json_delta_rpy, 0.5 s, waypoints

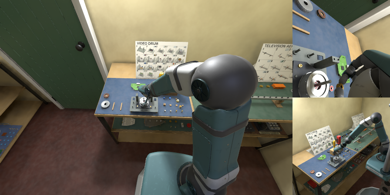R 487 273 107, 23 -16 -96, 61 79 1, 3, tips 17 34 106, 19 58 108, 7 45 63. Base. Head 10 53. Camera 13 186 729, 59 11 -80, 18 -98 0

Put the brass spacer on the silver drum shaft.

{"arm": {"position": {"x": 0.9, "y": 6.3, "z": -6.0}, "rotation": {"roll": 0.2, "pitch": -1.2, "yaw": 1.2}, "grip": 0.01, "thumb": {"thumb_x": 0.1, "thumb_y": 1.5, "thumb_z": -1.0}, "index": {"index_x": 0.9, "index_y": -3.5, "index_z": -2.0}, "middle": {"middle_x": 0.0, "middle_y": 0.0, "middle_z": 2.6}}, "head": {"pan": -0.2, "tilt": 0.0}}
